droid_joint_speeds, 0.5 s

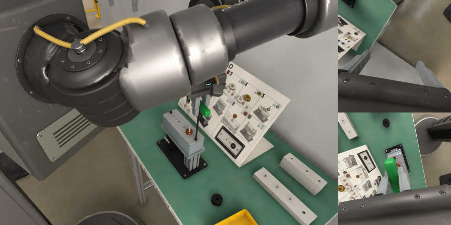R joints 111 43 -117 142 -71 1 127, 360 -276 1112, -1 0 -100, -85 52 1, 17. L joints 118 18 -110 81 -84 27 150, 582 188 1257, 0 0 -100, 0 100 0, 110. Torso joints 895. Base. Camera -92 -473 1554, 61 41 -68, 55 -83 0

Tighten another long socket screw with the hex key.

[0.03, -0.02, 0.01, 0.02, -0.02, 0.02, -1.56, 1.00, 0.02, -0.01, 0.00, -0.02, -0.02, 0.02, -0.01, 0.00, -0.011, 0.000, 0.000, 0.000]
